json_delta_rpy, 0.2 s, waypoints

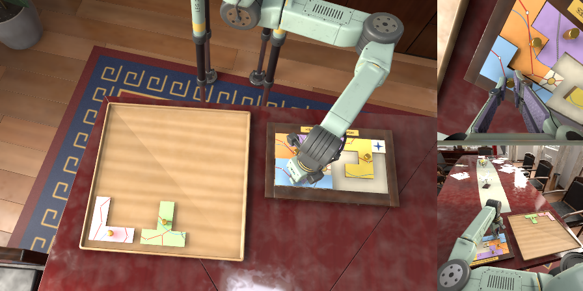R 661 164 53, 0 0 -100, -48 88 0, 13. Base. Camera 958 -45 1050, -36 -1 -93, -3 100 0

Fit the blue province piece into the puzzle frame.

{"arm": {"position": {"x": -0.2, "y": 0.4, "z": -2.6}, "grip": 0.07}, "base": {"forward": -0.1, "left": 0.0, "turn_left": 0.0}}
